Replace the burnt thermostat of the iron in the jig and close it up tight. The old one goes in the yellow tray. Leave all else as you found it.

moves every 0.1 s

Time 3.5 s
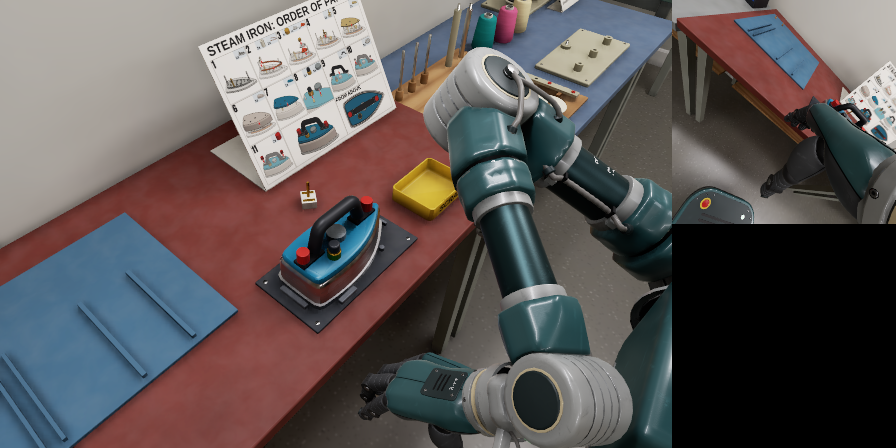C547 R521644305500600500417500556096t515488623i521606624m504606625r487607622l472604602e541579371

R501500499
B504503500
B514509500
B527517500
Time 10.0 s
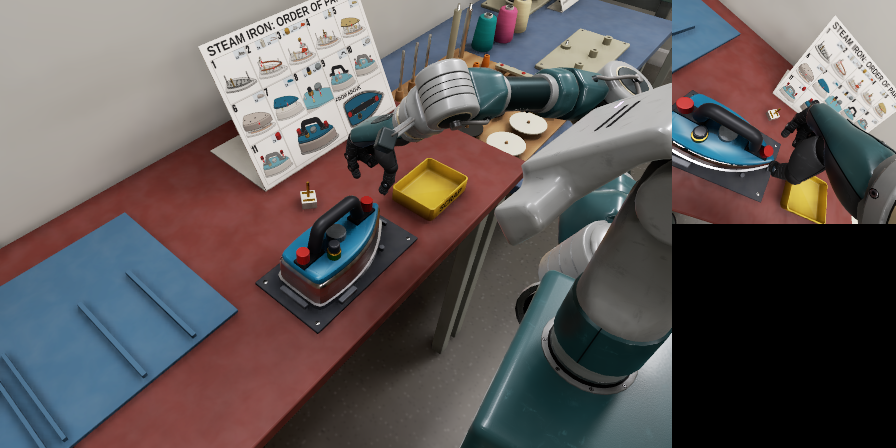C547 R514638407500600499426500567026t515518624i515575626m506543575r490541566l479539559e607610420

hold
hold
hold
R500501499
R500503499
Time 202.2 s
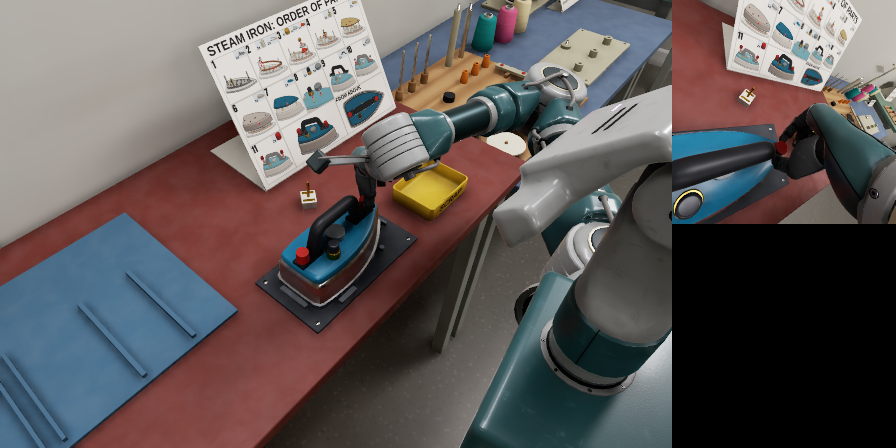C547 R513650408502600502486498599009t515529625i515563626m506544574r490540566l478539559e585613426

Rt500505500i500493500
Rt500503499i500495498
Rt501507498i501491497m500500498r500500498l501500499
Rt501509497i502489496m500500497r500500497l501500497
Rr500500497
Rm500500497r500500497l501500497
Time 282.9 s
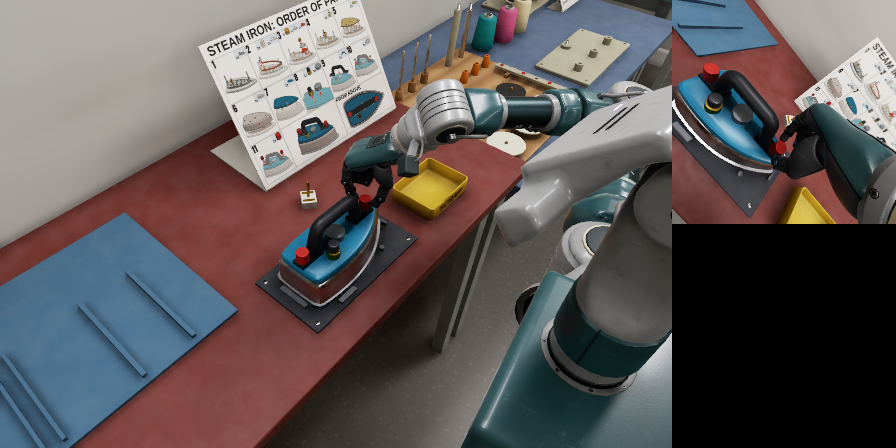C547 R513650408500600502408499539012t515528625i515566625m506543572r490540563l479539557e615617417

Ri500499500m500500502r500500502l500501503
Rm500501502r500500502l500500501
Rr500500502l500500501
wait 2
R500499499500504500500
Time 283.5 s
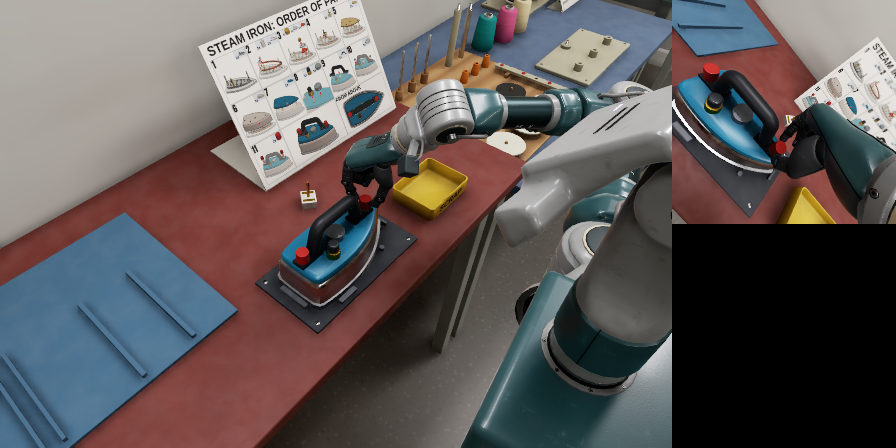C547 R513650409500600502408499540011t515528625i515565625m506544574r490540566l479539560e615617417

R500500499500515500500
R500500498500526500500
R500499498500530501500
R500499499501529501500
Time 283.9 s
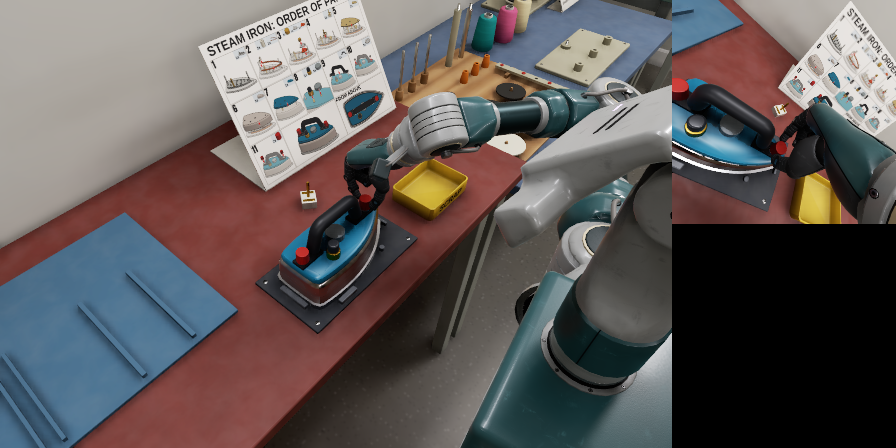C547 R513650409499600501429499571011t515528625i515565625m506544574r490540566l479539560e608617420

R500500499501528500500
R500500499500527500500
R499499499500526500500
R500499499500526500500
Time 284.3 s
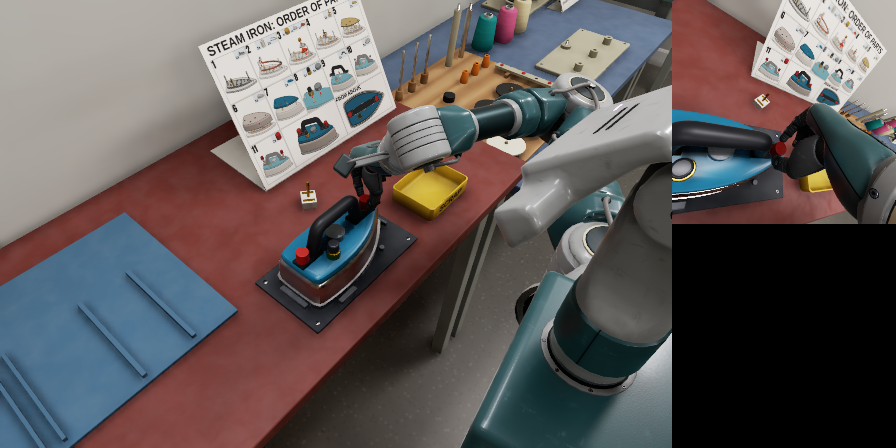C547 R513650409499600502462498593012t514527625i515565625m506544574r490540566l479539560e596617424

R500500498500525500500
R500500498500523500500t501502499
R500500499501519499500
R500499499501514499500
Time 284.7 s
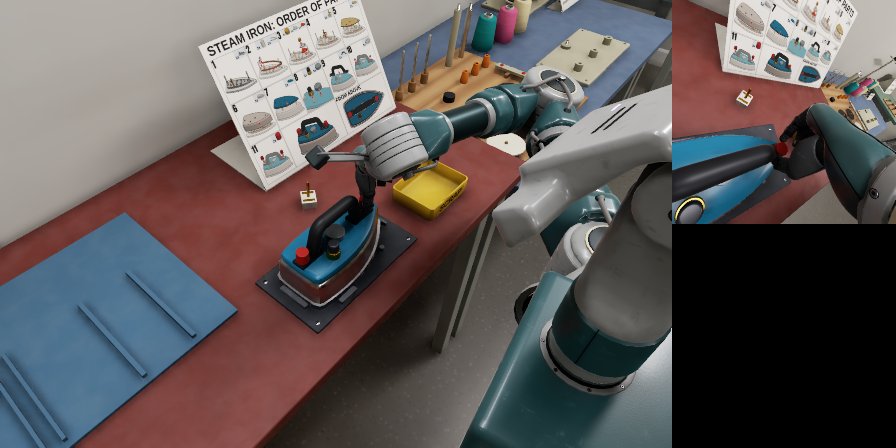C547 R513650409500600502493498600012t515528624i515565625m506544574r490540566l479539560e584615426

R500498499500511500500
R500499499500511500500
R500500499500511500500
R500499498500510500500
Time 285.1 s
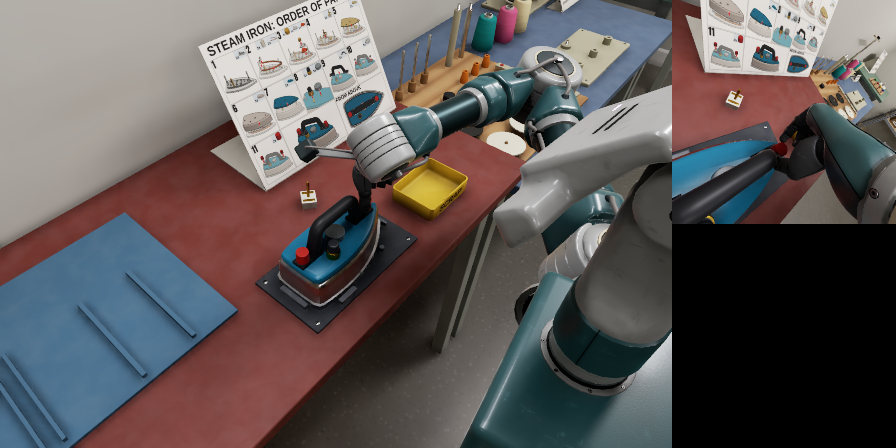C547 R513650409500600502509498600012t514528624i515565625m506544574r490540566l479539560e581606425

R500499499500510500500t501502500
R500499499500511500500
R500500499500515500500
R499500499500521500500t503503500
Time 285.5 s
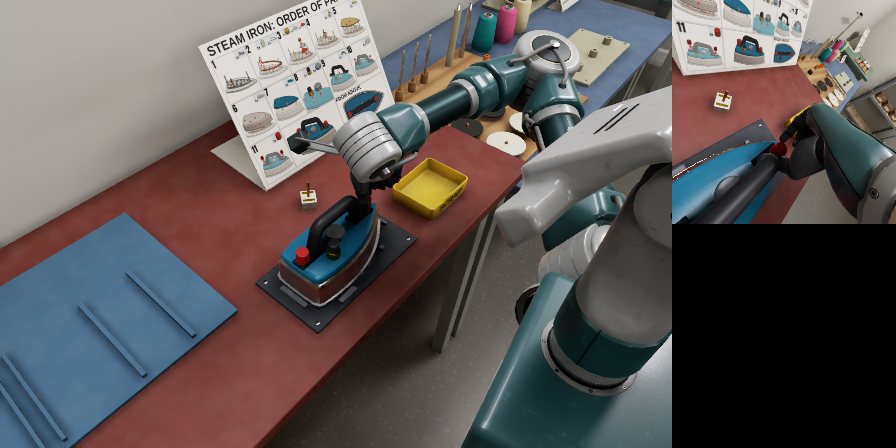C547 R513650409500600502529498596012t512528624i515565625m506544574r490540566l479539560e577600424

R499499498500525501500
R500500499500496500500t506503500
hold
Rt507501500
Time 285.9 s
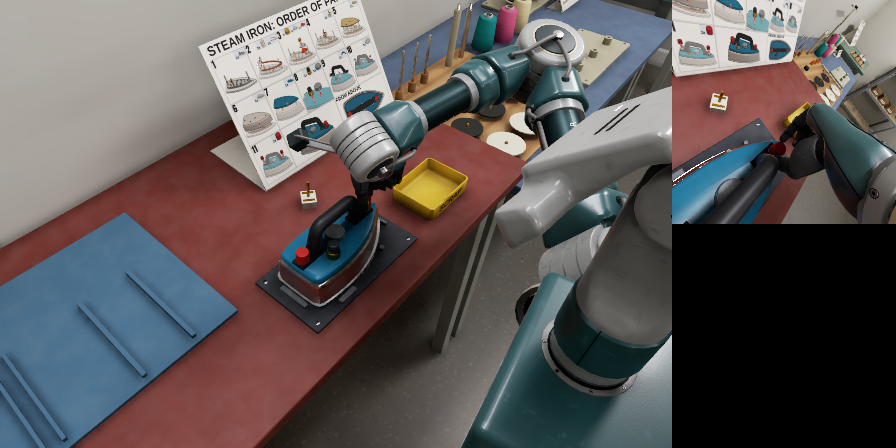C547 R514650409500600502530498595011t514528625i515565625m506544574r490540566l479539560e577595423

Rt505502500
hold
R499500499500499500500e501513503
R499500499500492500500t506503500e507508502
R499500499500485500500e515495499
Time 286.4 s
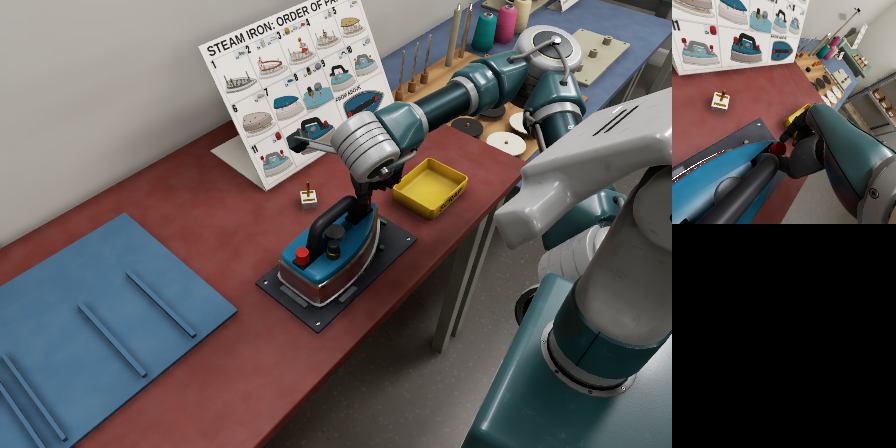C547 R513650409500600502525498597011t514528625i515565625m506544574r490540566l479539560e578597423

R499499499501481500500e519491497
R499499499501480500500
R500499499500480500500t504502499
R500500499500482500500t503502499
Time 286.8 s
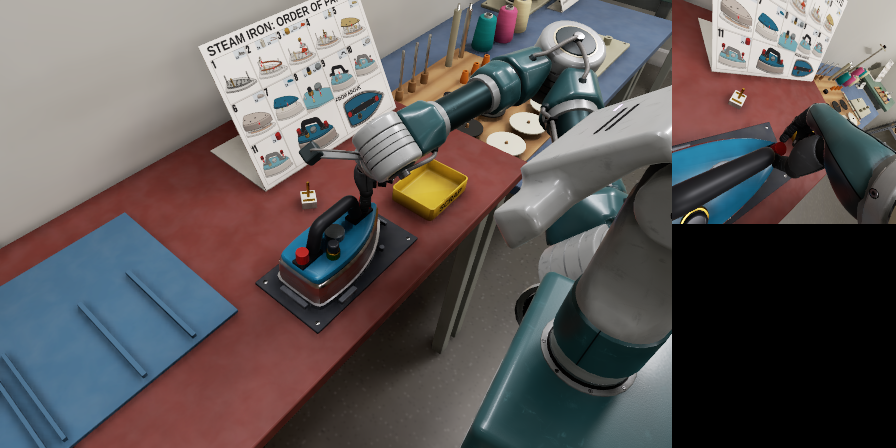C547 R513650409500600502497498600011t518528625i515565625m506544574r490540566l479539560e586596423

R500500498500489500500t501502499
R500499498t500503499
Rt499502499
Rt498502499
Rt497500500i500497500
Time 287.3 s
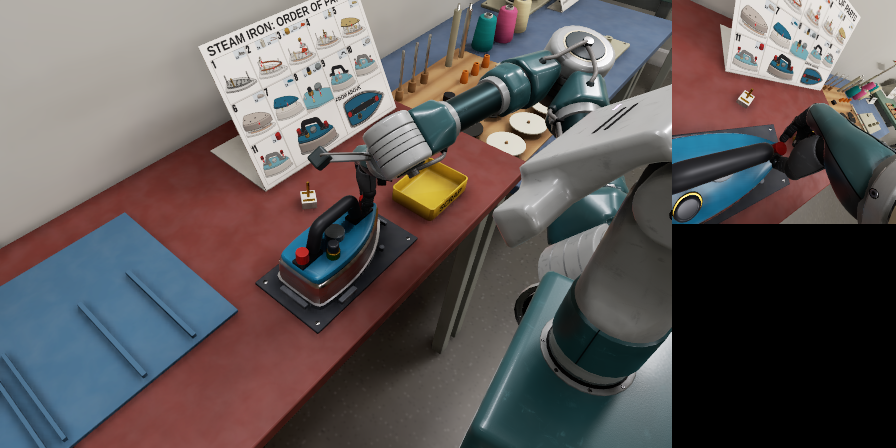C547 R513650409500600502487498599011t518528624i515565625m506544574r490540566l479539560e589597423

Rt497499500i500495500
Ri501495500
Ri501495500
Ri500498500
Rt500505499i500496498m500500499
Rt500509498i501492497m500500497r500500497l500500497
Rl501500497
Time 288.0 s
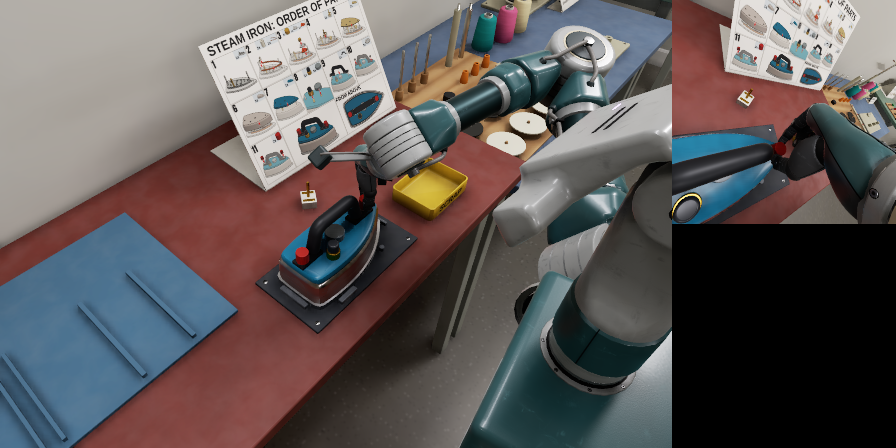C547 R513650409500600502487498599008t515528624i516559625m506544573r490540565l479539559e589597423

Rm500500497r500500497
Rm500500497r500500497l501501497
Rm500500497
Rm500500497r500500497l500500498
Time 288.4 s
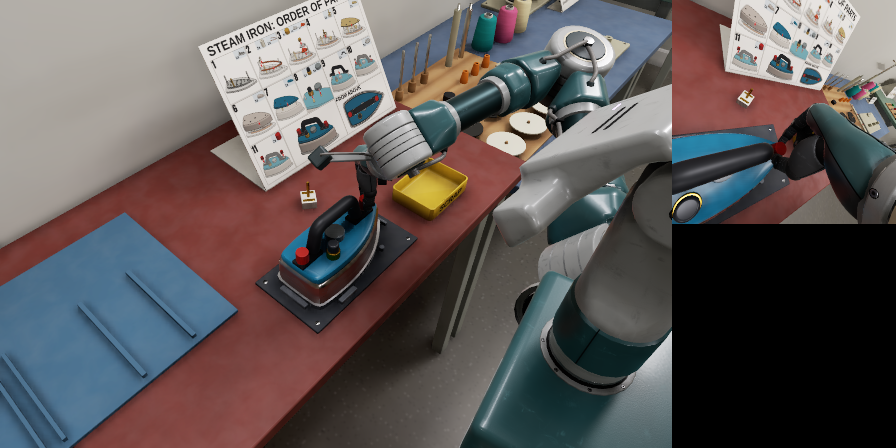C547 R513650409500600502487498599008t515529624i516559625m506544569r490540561l480540555e589597423

Rm500500497r500501497l500500498
hold
Rm500500497r500501497l500501498
hold
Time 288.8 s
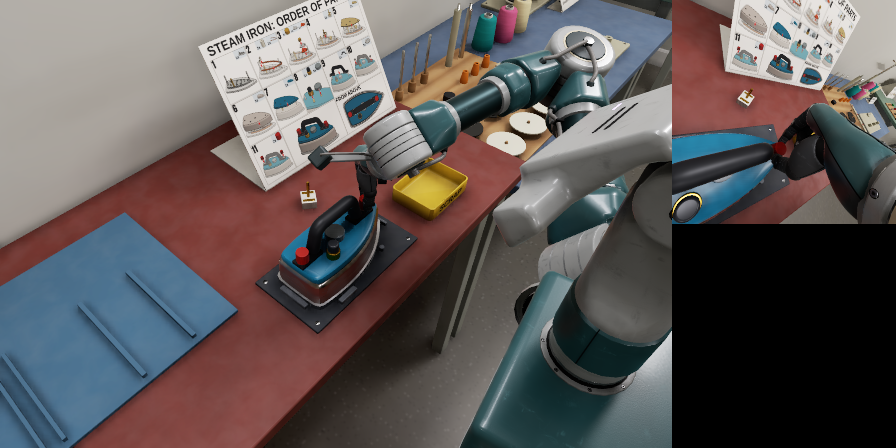C547 R513650409500600502487498599008t515529624i516559625m506544566r490541558l479540552e589597423

hold
Rm500501498r500501499l500501499
hold
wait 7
R500499498500496500500
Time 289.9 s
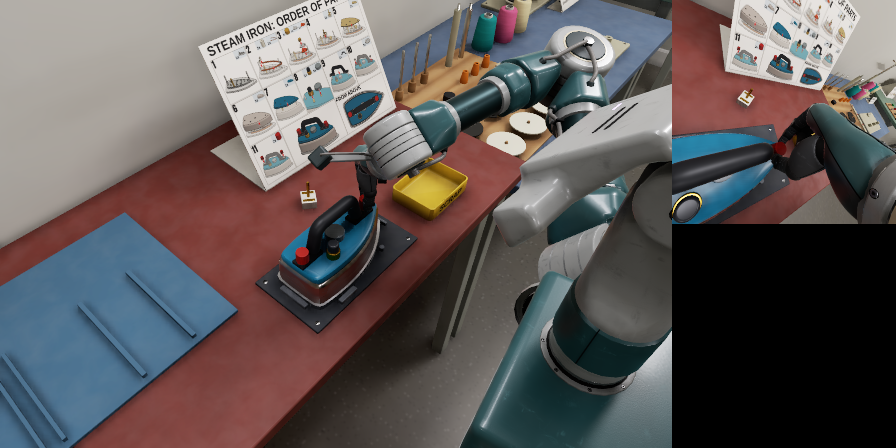C547 R513650409500600502487498599008t515529624i516559625m506545563r490542556l479541551e589597423

R500499498500490500500
R501499499500486500500
R501499499501485499500
R500499498501485499500
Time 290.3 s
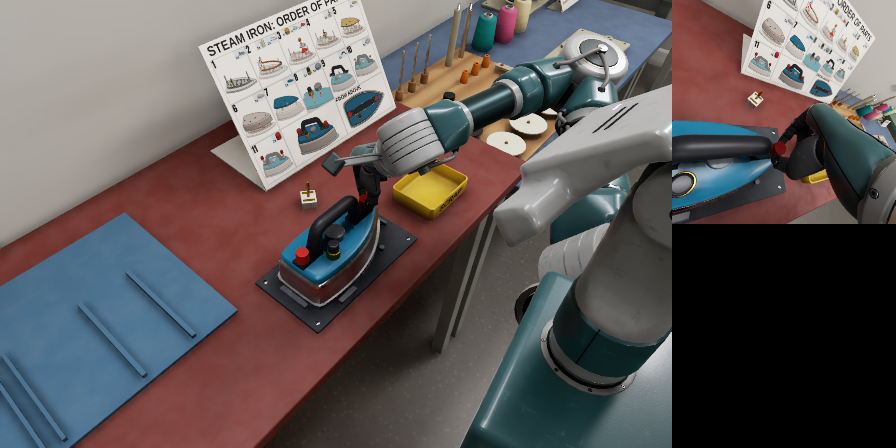C547 R513650409500600502467498594008t516529624i516559625m506545563r490542556l479541551e594600422

R500499498500485500500
R501499499500485500500
R501499499500484500500
R500499498500484500500
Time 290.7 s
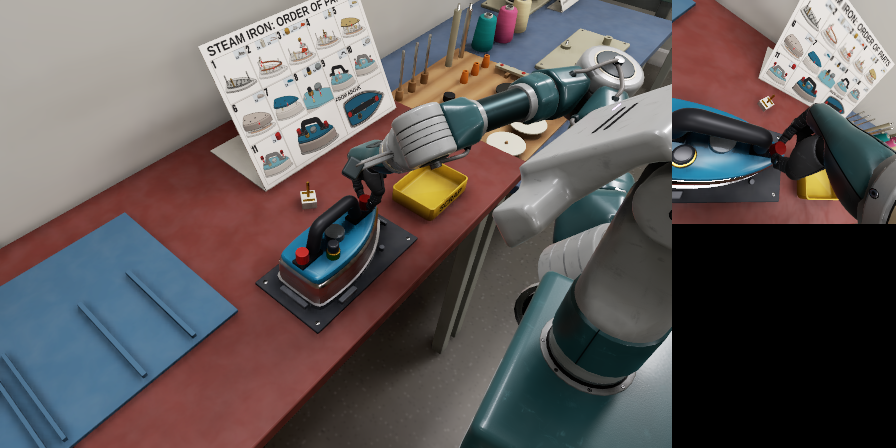C547 R513650409500600502446498584008t516529624i516560625m506545563r490542556l479541551e601604421

R501499498500485500500
R501500499500485500500
R500500499500485500500
R500499498500485500500
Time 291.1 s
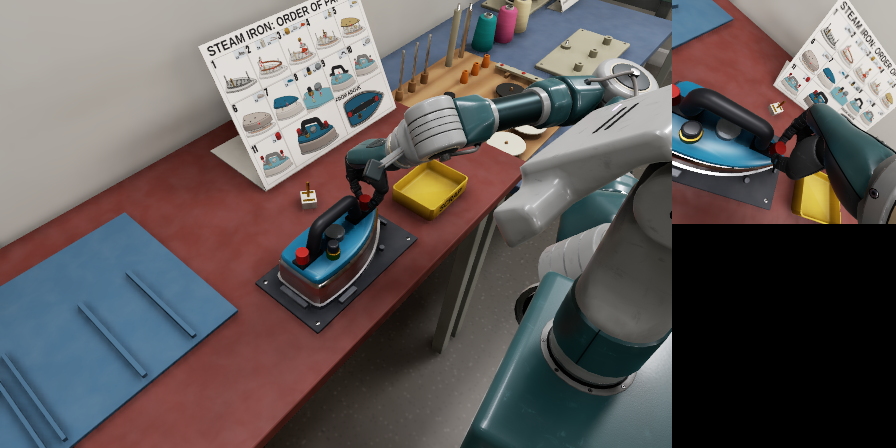C547 R513650409500600502428498570008t516529624i516560625m506545563r490542556l479541551e608609420

R500499499500485499500
R501500499500485499500
R501499499500485500500
R500499499500485500500
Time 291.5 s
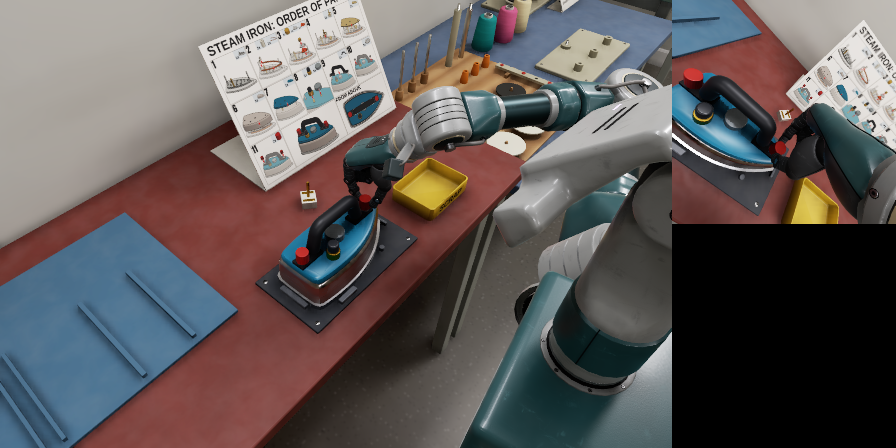C547 R513650409500600503414499552008t516529624i516560625m506545563r490542556l479541551e613612418

R500500499500485500500
R500499499500488500500
hold
hold
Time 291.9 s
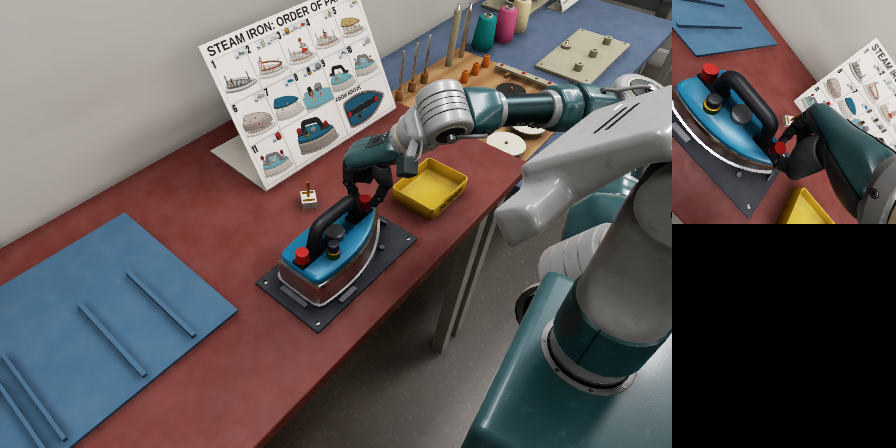C547 R513650409500600503408499540008t516529624i516560625m506545563r490542556l479541551e615614417

hold
Rt499503499i501496499
Rt501500500i500499500
Rt500499500i500501500
Rt500499500i500502500
hold
hold
R500500498
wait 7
R500499498500507500500
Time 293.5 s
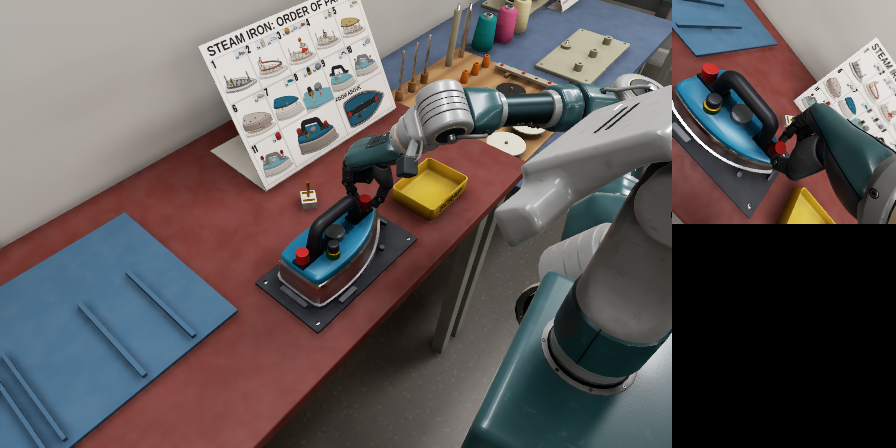C547 R513650409500600503408499540011t517528624i516562625m506545563r490542556l479541551e615614417

R500499498500519500500
R500500498500527501500m500500501
R500500498501530501500t500501500
R500499498501531500500t499501500i499501500m500499502r500499501l500499501
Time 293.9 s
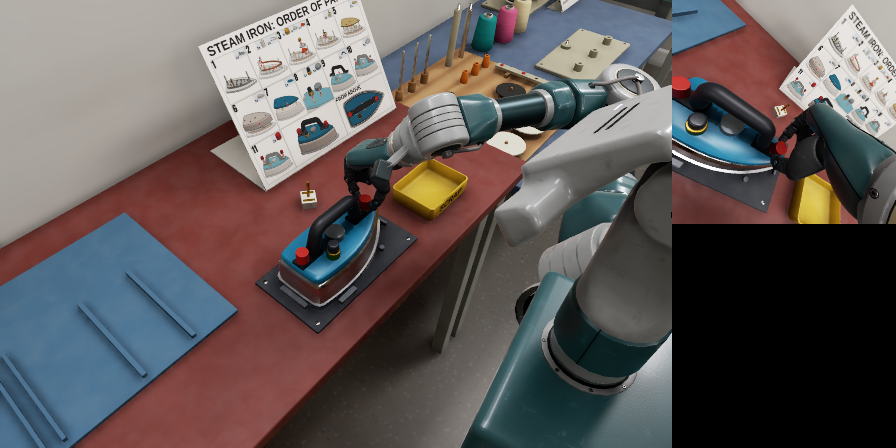C547 R513650408500600502428498569011t517528624i516562626m506545563r490542556l479541551e608610420

R500499498500531500500t499502500i499502500r500499502
R500499498500530501500l500500501
R500499499500530500500l500500501
R499499499500531500500
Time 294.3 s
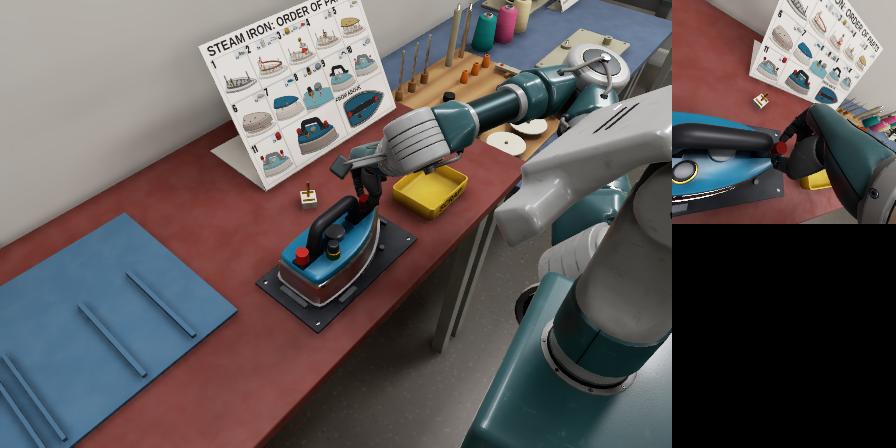C547 R513650408500600502466498594011t516529624i515564626m506544565r490541558l479541552e595603423

R499500498500524500500
R500500498500512500500t501502500
Rt501501500
hold
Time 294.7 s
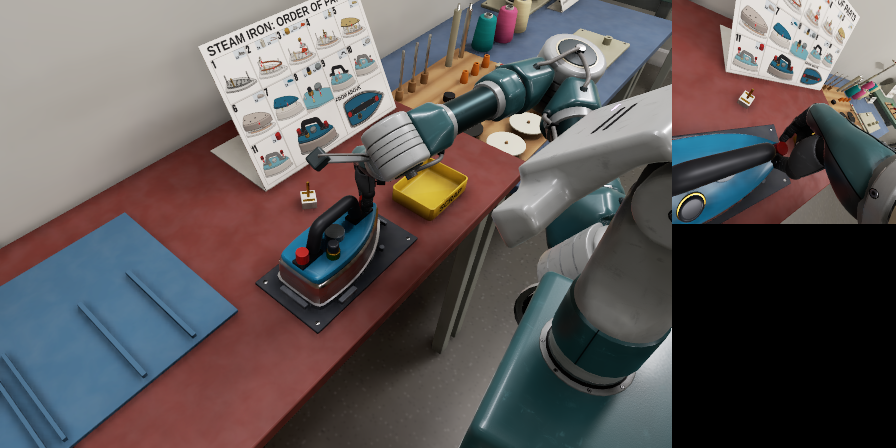C547 R513650408500600502488498599010t516529624i515564626m506544565r490541558l478541553e587601424

R501499499
hold
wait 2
Rt499499500i501494500m500499509r500499508l500498507
hold
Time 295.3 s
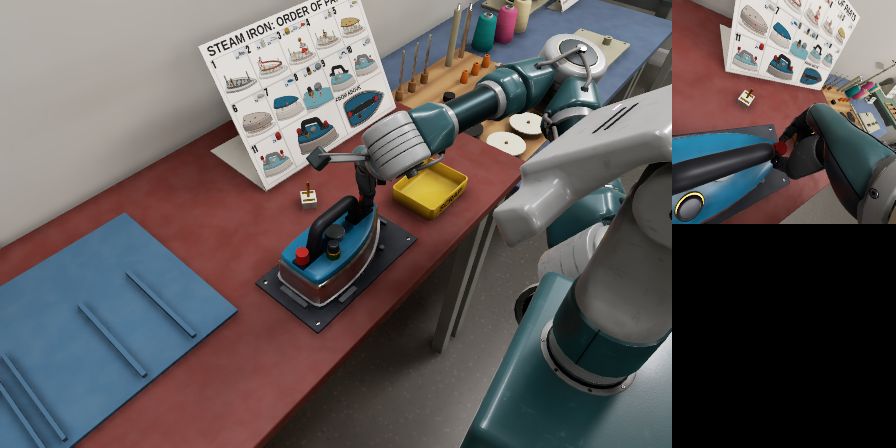C547 R513650408500600502487498599009t516528624i515562626m506543570r490540563l479539556e587601424

Ri501494500m500500507
Rt499503500i500496499
Rt500508498i501493497m500500498r500500498l501501499
Rt500509498i501491497m500500497r500500497l501501497
Rt500510498i502490497m500500497r500500497
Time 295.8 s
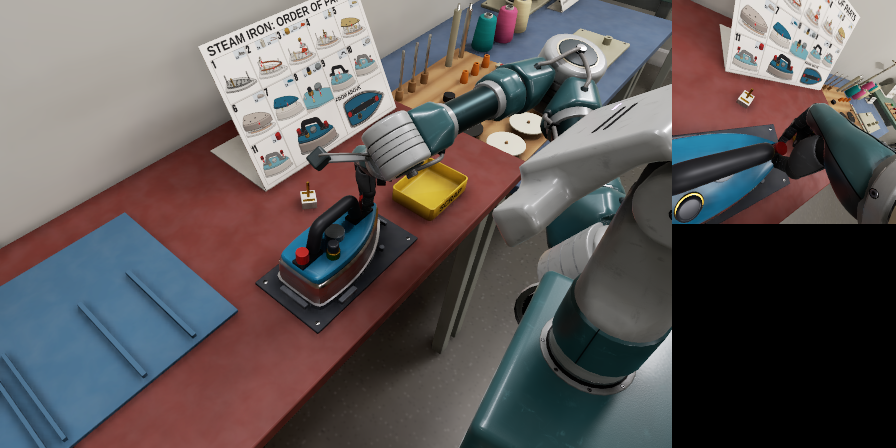C547 R513650408500600502488498599007t516530624i516560626m507543572r490540564l479539557e587601424

Rm500500497r500500497l500500497
Rm500500497r500500497
Rm500500497r500500497l500500498
Rm500500497r500500497l500501498
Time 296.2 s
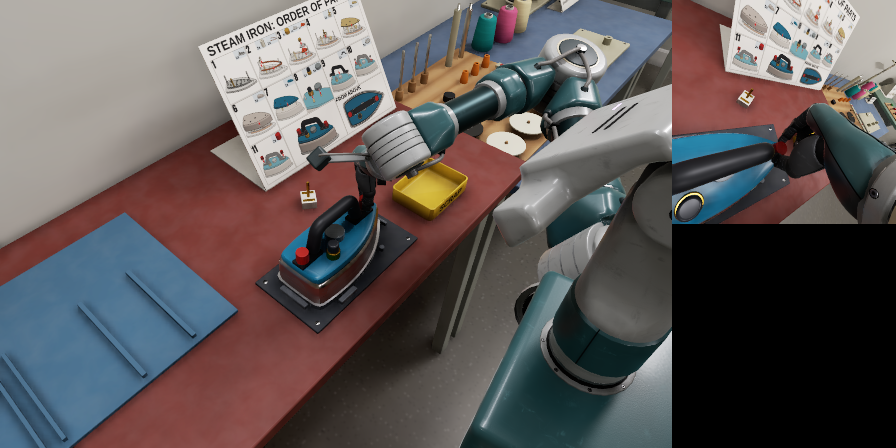C547 R513650408500600502487498599007t516530624i516560626m507544568r490540560l479540554e587601424

hold
Rm500500497r500501497l500501498
hold
hold
Rm500501498r499501499l500501499
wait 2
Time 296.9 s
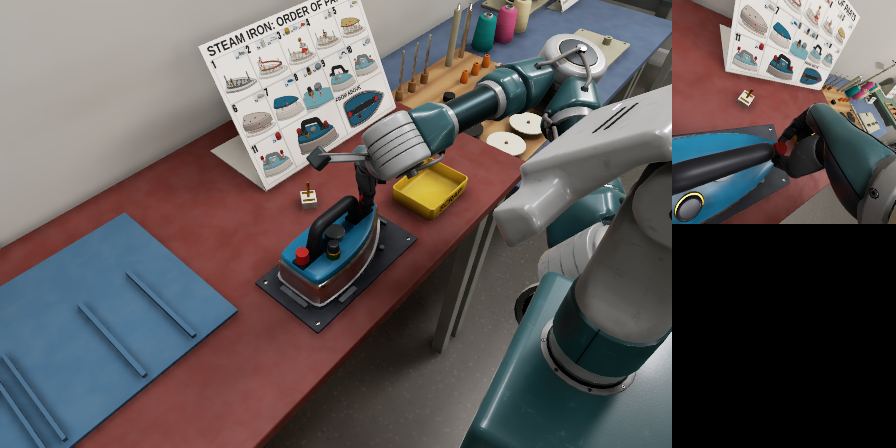C547 R513650408500600502487498599007t516530624i516560626m507545563r490543556l478542551e587601424

Rr500502499
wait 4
R500499498501493500500
R500500498500481499500
R501499499500472499500
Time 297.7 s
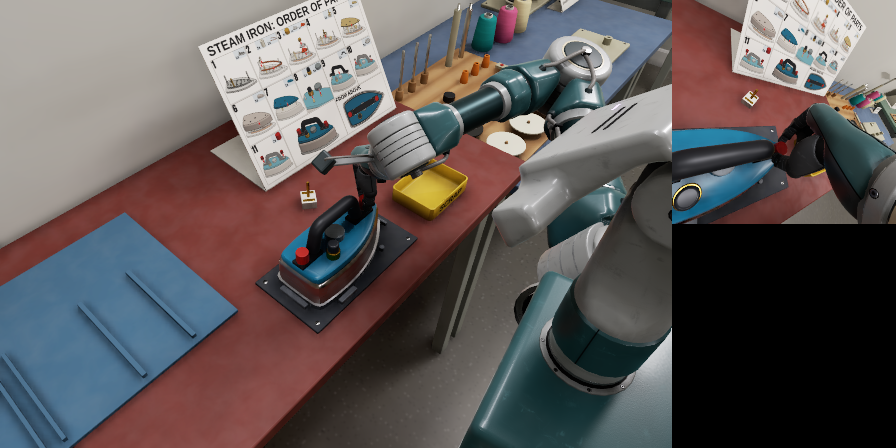C547 R513650408501600502475498597007t515531624i516560626m507545563r490543556l478542551e591602423

R501499499500469500500
R500500498500469500500
R500500498500470500500
R501499498500470500500
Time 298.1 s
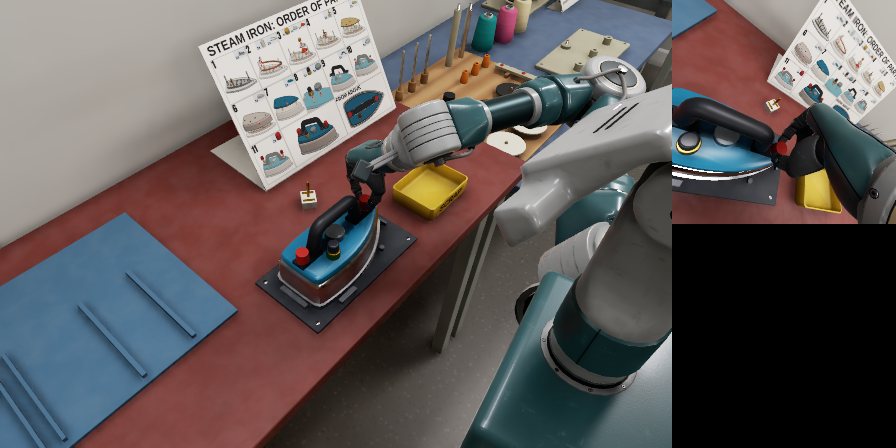C547 R513650408500600502435498576007t516531624i516560626m507545563r490543556l478542551e605609421

R501499498500469500500
R501500499500469500500
R501500499500476500500
R500499499500488500500
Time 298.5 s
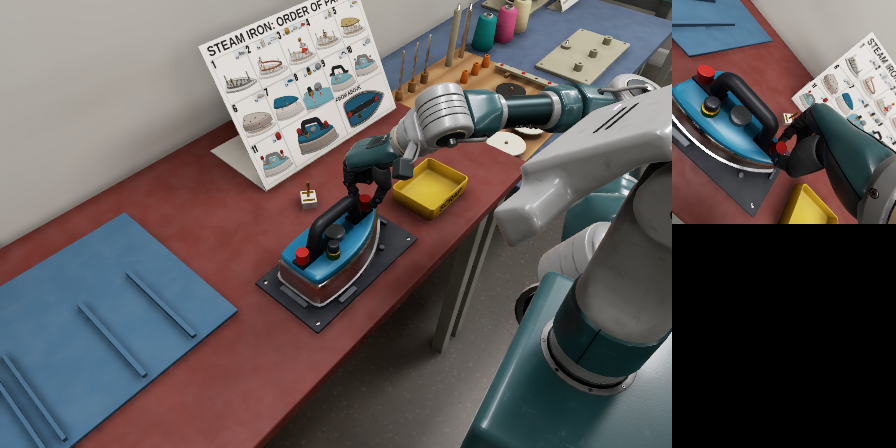C547 R513650408500600503409499542007t516531624i516561626m507545563r490543556l478542551e615614417

hold
hold
R500499499500500500500
hold
hold
R500498499
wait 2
R500497498
hold
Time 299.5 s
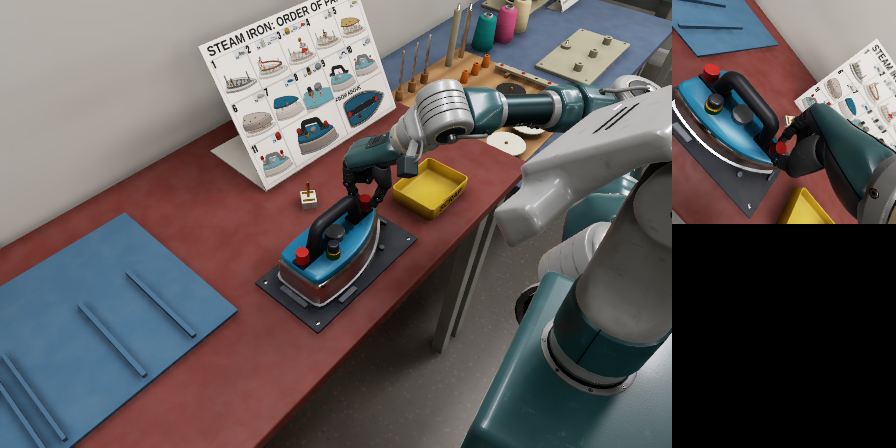C547 R513650408500600503408499539007t516530625i516560626m507545563r490543556l478542551e615614417

R500500499
hold
hold
hold
Rt498509497
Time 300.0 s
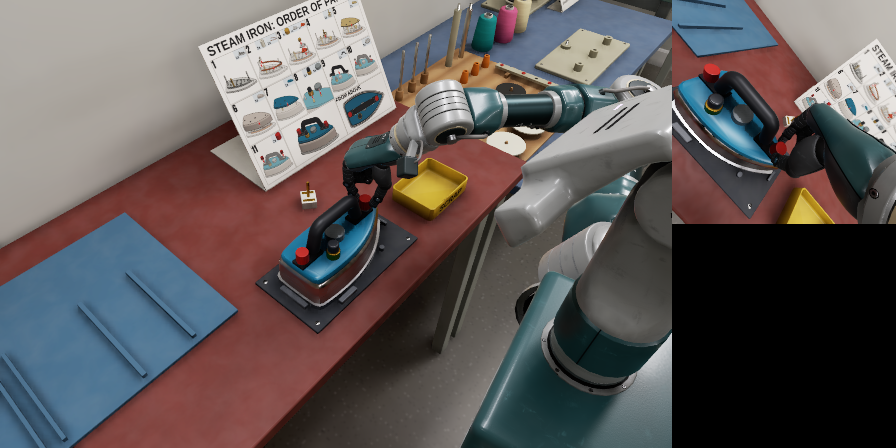C547 R513650408500600503408499539007t516530625i516560626m507545563r490543556l478542551e615614417

hold
hold
hold
hold
Rt500509498
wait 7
Rt500504499i500495499
Rt500499500i500499500
Ri500501500
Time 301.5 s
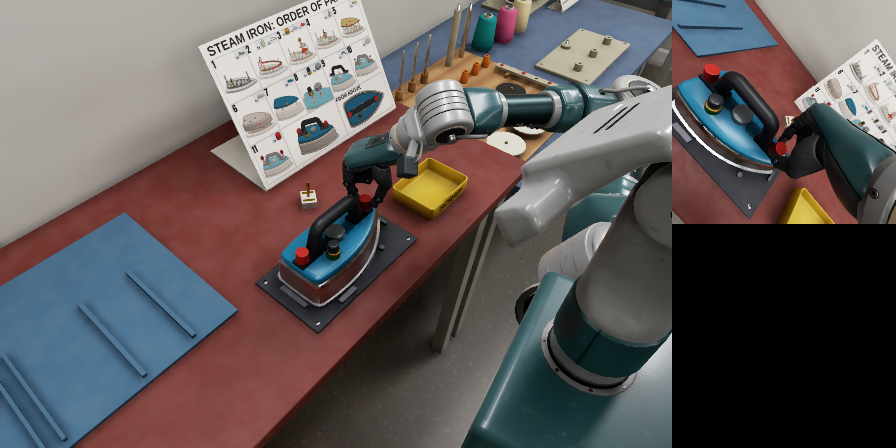C547 R512650408500600503408499539009t516528625i516561626m507545563r490543556l478542551e615614417

Rt500499500i500502500
Rt500498500i500502500
Rt500498500i500502500
Rt500498500
Rt499501500i499503500m500501503r500498504l501498502
Rt499502500m500499504r500499503l501498503
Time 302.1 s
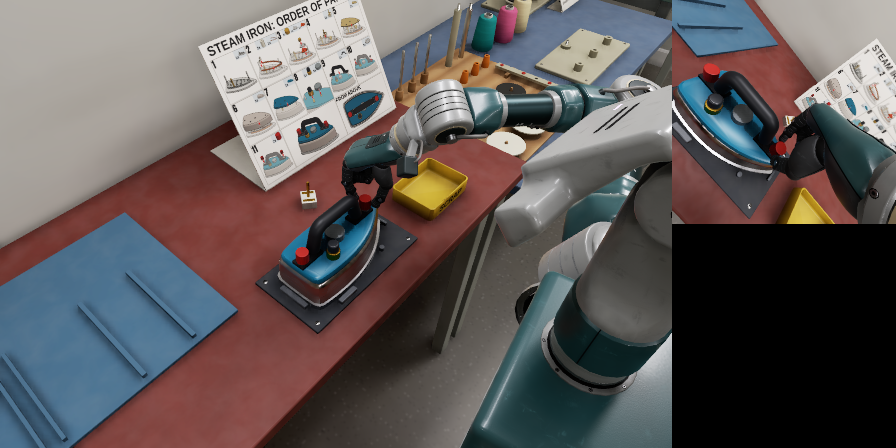C547 R513650408500600503408499539013t516527625i516565626m507545565r490542558l479540552e615614417

Ri499501499m500499508r500498506l500498506
Rm500500505r500499504
Rm499501504r500500503
Rm499500502r500500502l500500502
Rr500500502
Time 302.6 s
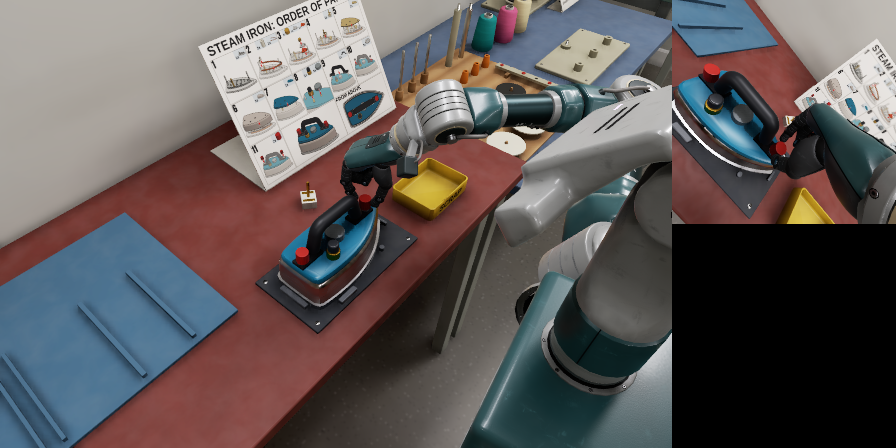C547 R513650408500600503408499539012t515528625i515565625m506544572r490541564l478539559e615614417

Rm500500502
Rm500500501r500499501
Rm500500501
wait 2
R500500498500507500500
R500500498500519500500
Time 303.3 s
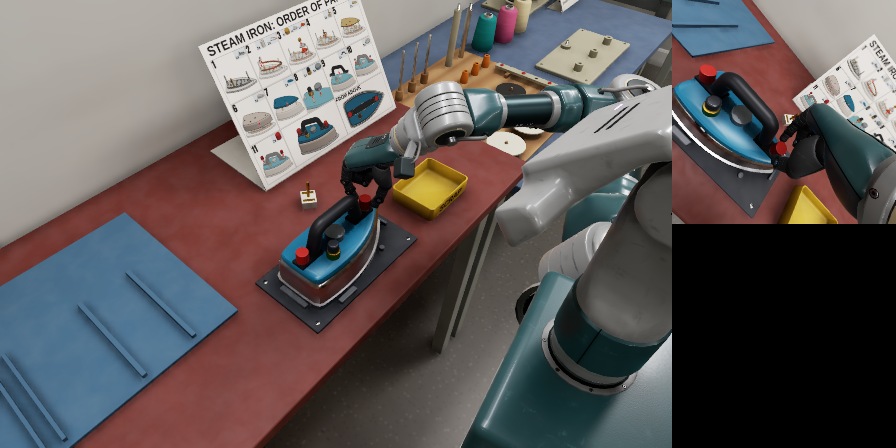C547 R513650408500600502411499546011t515528625i515565625m506544573r490540565l478539559e614614417

R500500498500528500500
R500499498500530501500m500500501r500500501
R501499498501530501500
R501499499501531500500
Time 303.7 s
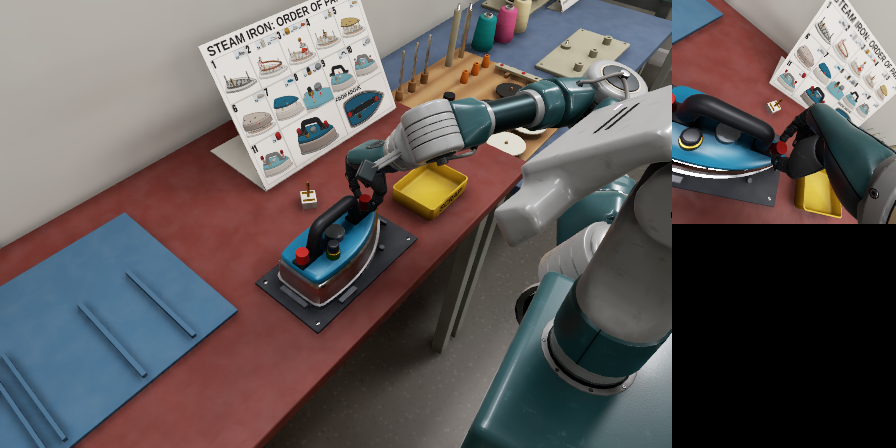C547 R513650408500600503440498580011t515528625i515565625m506543574r490540566l478539559e605610421

R500500499500531500500
R499500499500531500500l501500501
R500499498500531500500
R500499498501524500500
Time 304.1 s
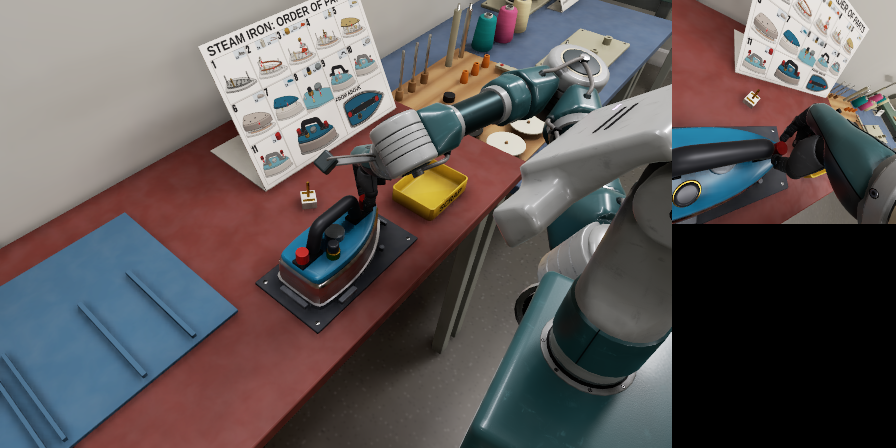C547 R513650408500600502482498598011t515528625i515565625m506543574r490540566l479539560e590605424

R500499498501511500500
hold
hold
R501500499
hold
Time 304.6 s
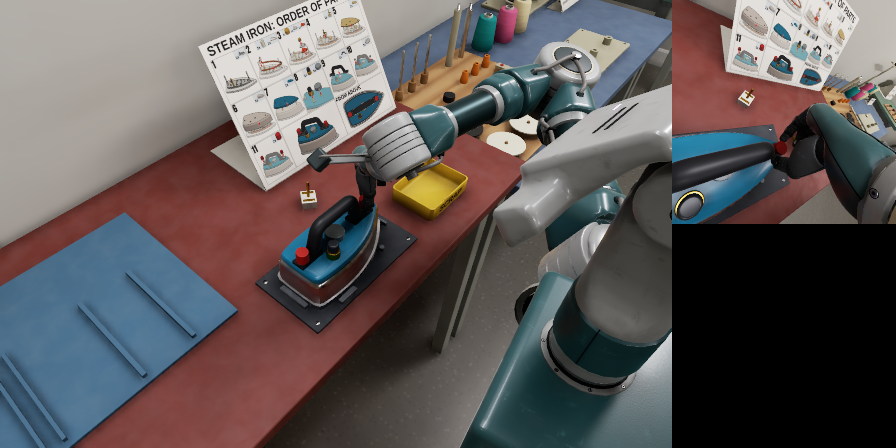C547 R513650408500600503487497599011t515528625i515565625m506543574r490540566l479539560e587604424

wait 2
Rt500506500i500496500
hold
Rt500501499i501496500
Rt500504499i500498500
Rt501508498i501494498m500500499r500500499l500500499
Rt501511497i501492497m500500497r500500497l500500497
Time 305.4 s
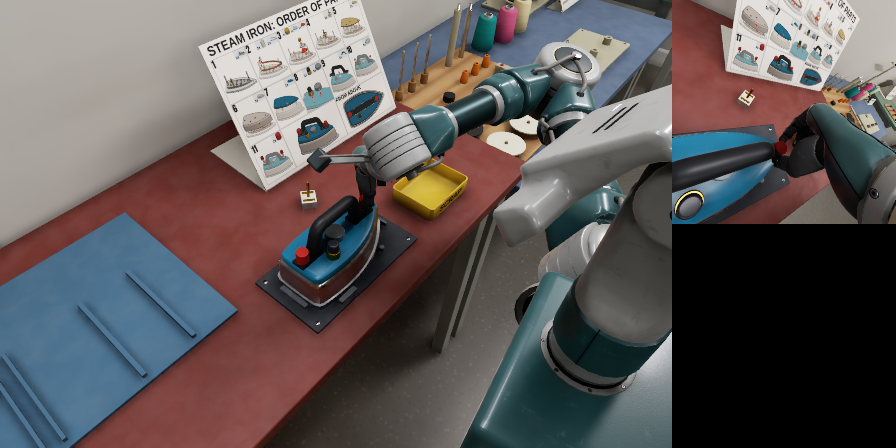C547 R513650408500600503487497599007t515531625i515562625m506544573r490540565l479539559e587604424

hold
Rt501511497i501492498m500500497r500500497l501500497
Rm500500497r500500497
Rm500500497l501501498
Rm500500497r500500497l500500498
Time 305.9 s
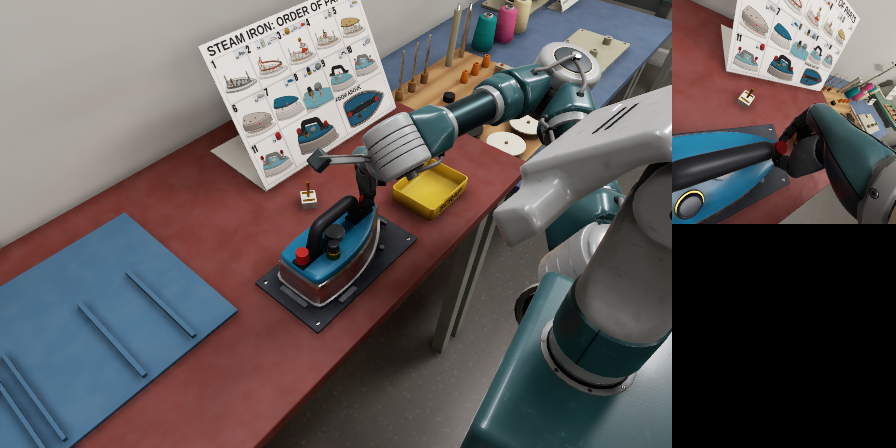C547 R513650408500600503487497599007t515531624i516562625m506544569r490540561l480539555e587604424

hold
Rm500500497r500501497l500500498
hold
Rm500500497l500501498
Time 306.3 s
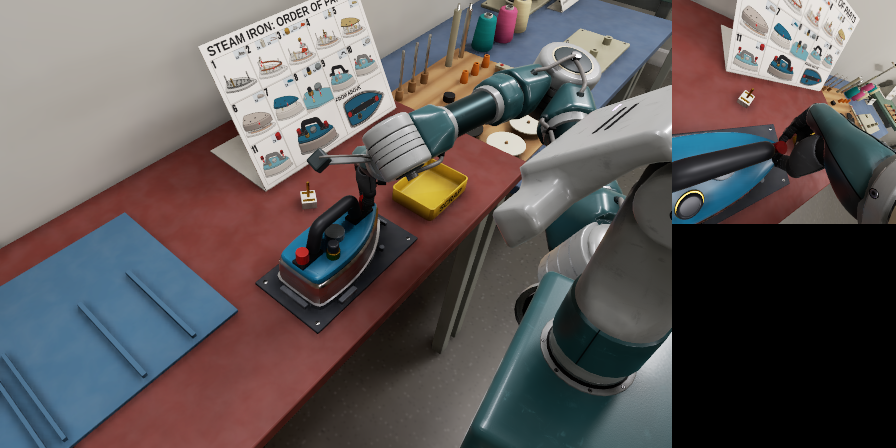C547 R513650408500600503487497599007t515531624i516562625m506544565r490541558l479540552e587604424

hold
Rm500501498r499501499l500501499
hold
hold
Rr500501499l500501499
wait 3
R500499499500494500500
